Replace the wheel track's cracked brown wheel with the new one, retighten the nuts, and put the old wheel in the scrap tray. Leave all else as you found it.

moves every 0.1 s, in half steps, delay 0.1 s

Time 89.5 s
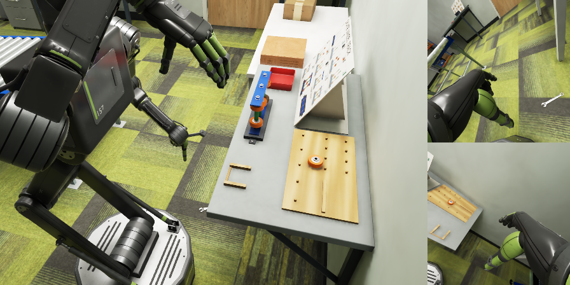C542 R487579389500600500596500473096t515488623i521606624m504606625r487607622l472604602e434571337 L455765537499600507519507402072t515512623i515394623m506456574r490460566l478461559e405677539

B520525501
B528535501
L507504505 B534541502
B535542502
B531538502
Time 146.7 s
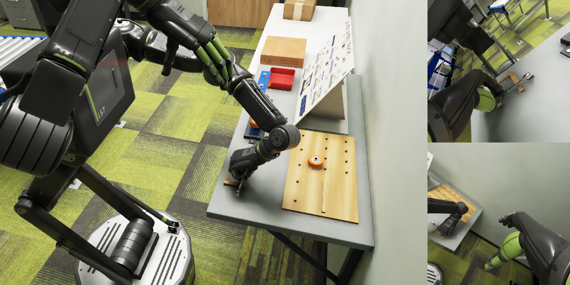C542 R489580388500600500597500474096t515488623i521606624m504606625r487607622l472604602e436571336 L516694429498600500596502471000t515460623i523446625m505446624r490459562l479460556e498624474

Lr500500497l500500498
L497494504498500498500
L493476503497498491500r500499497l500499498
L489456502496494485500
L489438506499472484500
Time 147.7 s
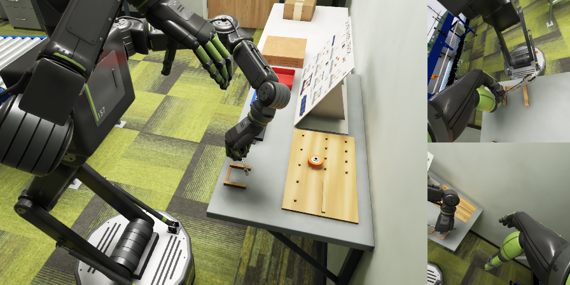C542 R489580388500600500597500474096t515488623i521606624m504606625r487607622l472604602e436571336 L514672432514599503596486526000t515460623i524447625m505446625r490458556l478458551e503609497

L502480511500414500500
L503482509500414500500e489478563
L502484511500414500500e485468560
L502482511498414500500e485466552
L500484510498414502500e482462546
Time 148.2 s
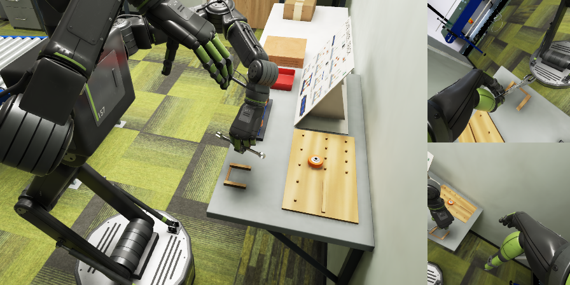C542 R489580388500600500597500474096t515488623i521606624m504606625r487607622l472604602e436571336 L515667435508599512548485587000t515460623i524447625m505446625r490458556l478458551e500602515

L502482513500416502500e480452535
L504482513504418503500
L504480511506418503500
L504482511507420505500
L506484513509422508500e487444483
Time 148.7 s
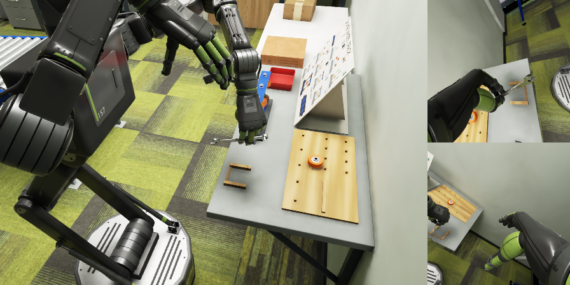C542 R489580388500600500597500474096t515488623i521606624m504606625r487607622l472604602e436571336 L516663438495599516474483595000t515460623i524447625m505446625r490458556l478458551e495589523

L506484513508424510500e489454480
L505482515508424510500e495474485
L505482515510424510500
L507482516510424510500
L507484516511424508500e499486480
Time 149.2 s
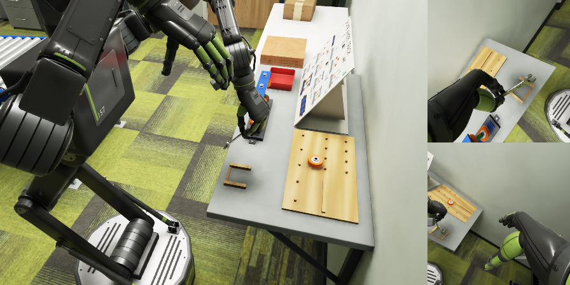C542 R489580388500600500597500474096t515488623i521606624m504606625r487607622l472604602e436571336 L517659442475596513421472554000t515460623i524447625m505446625r490458556l478458551e493578519

L504484515509428508500e501494482
L500490510505456505500
L499494504502484502500
hold
hold
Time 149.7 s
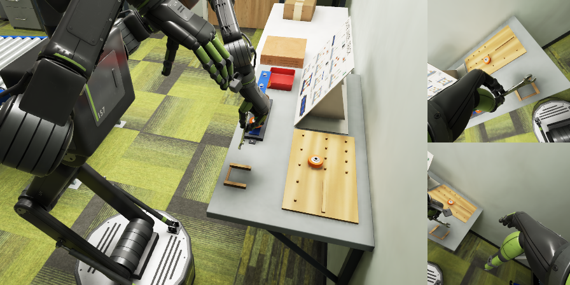C542 R489580388500600500597500474096t515488623i521606624m504606625r487607622l472604602e436571336 L518657444466594505407466516000t515460623i524447625m505446625r490458556l478458551e492576516

hold
hold
hold
L498498500i496513494r499499500
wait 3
L496486544497482516500
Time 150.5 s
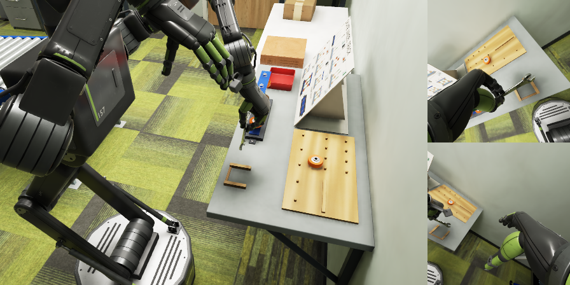C542 R489580388500600500597500474096t515488623i521606624m504606625r487607622l472604602e436571336 L518657444466594506407466516000t515460623i522447625m505446624r489457556l478458551e492576516

L495474588495462532500
L497468611493454537500
L497468613493452539500
L497468611493452539500
L495470611493454539500e464542581
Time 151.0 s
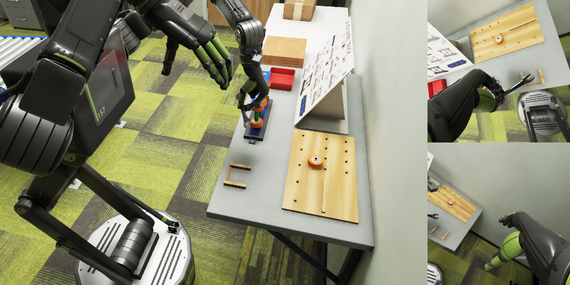C542 R489580388500600500597500474096t515488623i521606624m504606625r487607622l472604602e436571336 L516651464445582487418443491000t515460623i522447625m505446624r489457556l478458551e487580534

L495476613493456539500e461542574
L496486615491456539500e460548568
L498500615486462534500e454556567
L498514617479468527500
L498522615477470524500
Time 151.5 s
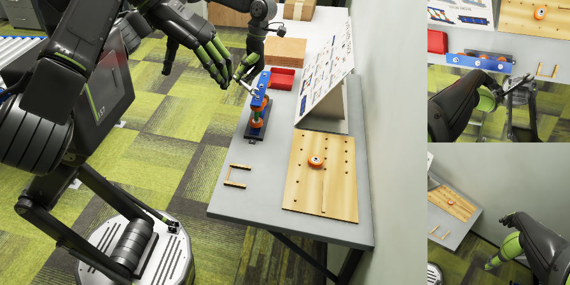C542 R489580388500600500597500474096t515488623i521606624m504606625r487607622l472604602e436571336 L516646493432558455451418470000t515460623i522446625m505446624r489457556l478458551e475592555

L499526611477470524500
L495530609477472524500
L493532608478472523500
L495532609478472523500
L497532601480472521500
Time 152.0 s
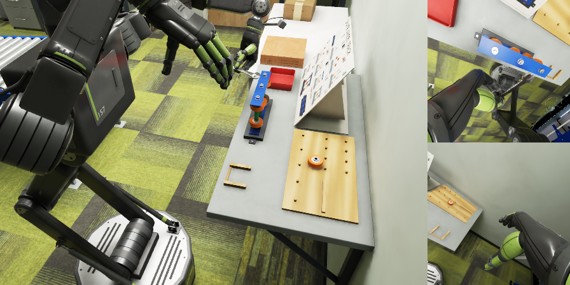C542 R489580389500600500597500474096t515488623i521606624m504606625r487607622l472604602e436571336 L516653523439529427478404480000t515460623i522446625m505446624r489457556l478458551e464604565

L502536569485480516500
L506540538492488509500t502480491
L504526513497496504500
hold
hold
